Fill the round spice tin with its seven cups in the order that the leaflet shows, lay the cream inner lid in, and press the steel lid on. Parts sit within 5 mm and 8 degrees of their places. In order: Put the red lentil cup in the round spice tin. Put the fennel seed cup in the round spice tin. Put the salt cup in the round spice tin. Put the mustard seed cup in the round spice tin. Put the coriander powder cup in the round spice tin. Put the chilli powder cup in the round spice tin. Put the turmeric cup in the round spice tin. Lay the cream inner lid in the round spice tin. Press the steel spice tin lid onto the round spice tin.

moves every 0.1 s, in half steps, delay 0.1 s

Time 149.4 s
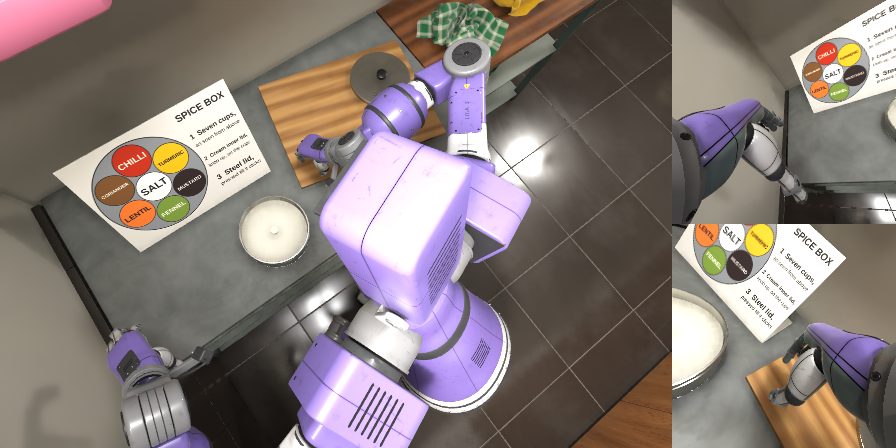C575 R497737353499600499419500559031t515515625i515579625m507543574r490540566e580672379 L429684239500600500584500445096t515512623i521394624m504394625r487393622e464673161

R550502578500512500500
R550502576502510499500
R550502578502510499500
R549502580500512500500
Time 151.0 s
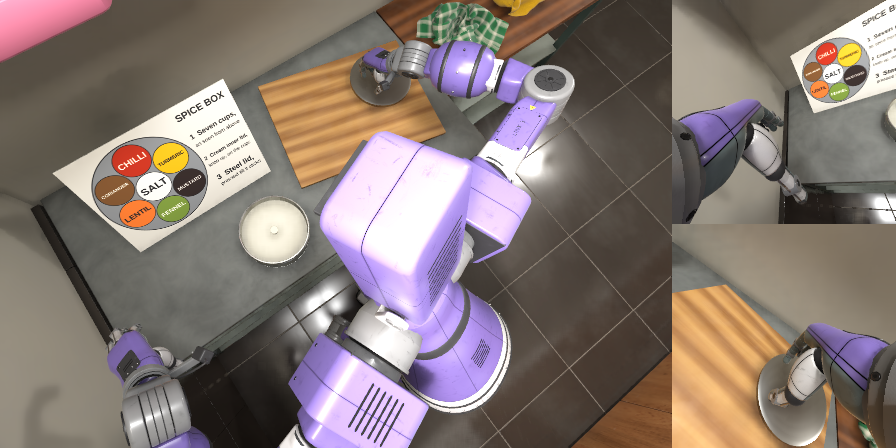C575 R538738418500600500442500582031t515515625i515579625m507543574r490540566e615670363 L429684239500600500584500446096t515512623i521394624m504394625r487393622e464673161

R537506560502506499500
R530514550
R525522539
R515528525
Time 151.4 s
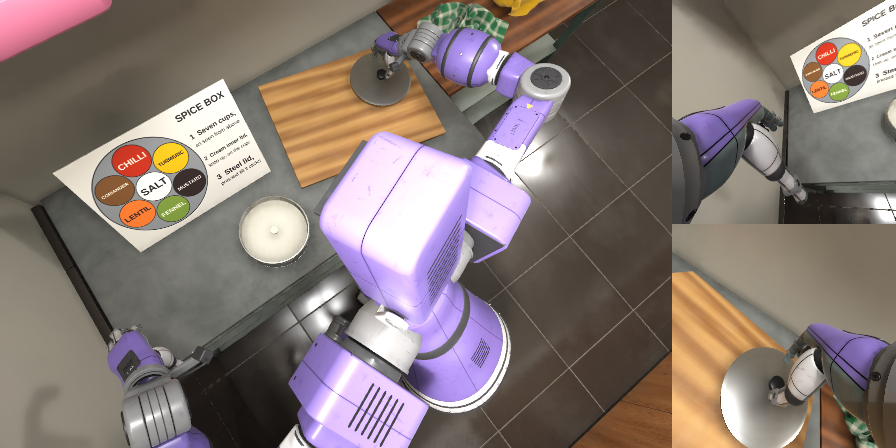C575 R546740432500600500446500584031t515515625i515579625m507543574r490540566e614670364 L429684239500600500584500445096t515512623i521394624m504394625r487393622e464673161

R510528514
R506522507
R503514503
hold
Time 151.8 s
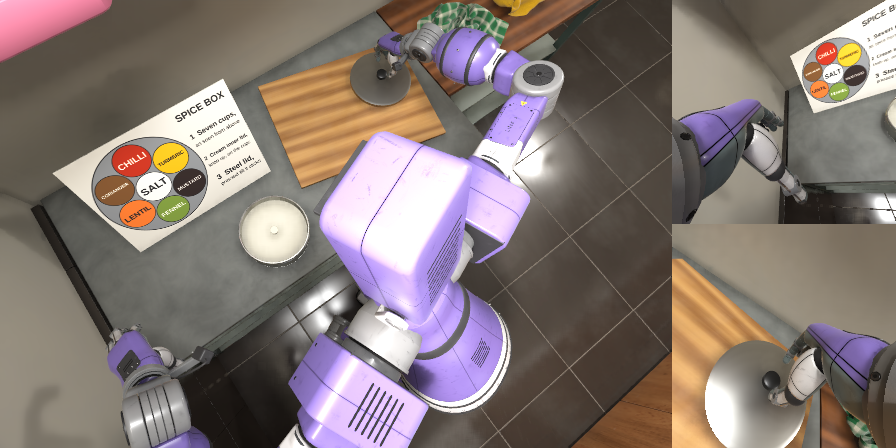C575 R549745435500600500446500584031t515515625i515579625m507543574r490540566e611670366 L429684239500600500584500446096t515512623i521394624m504394625r487393622e464673161

hold
R500500500
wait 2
R500502500
R500506500
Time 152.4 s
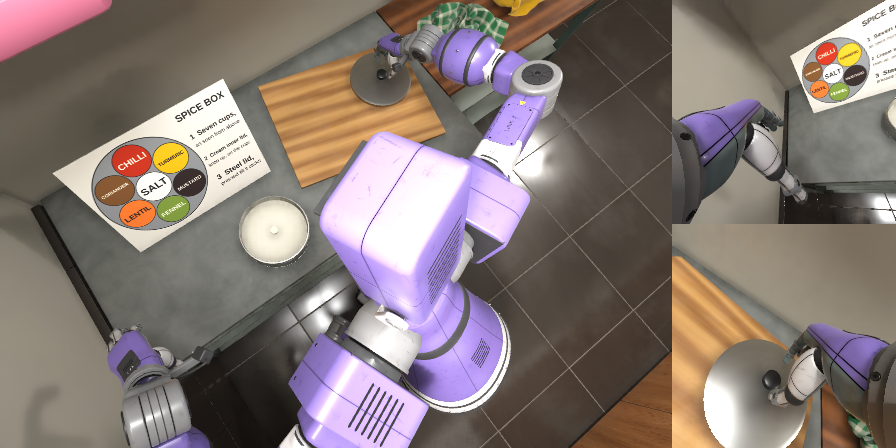C575 R549746436500600500447500585031t515515625i515579625m507543574r490540566e611670366 L429684239500600500584500446096t515512623i521394624m504394625r487393622e464673161

R500510500
R500512500
R500512500
R500512500
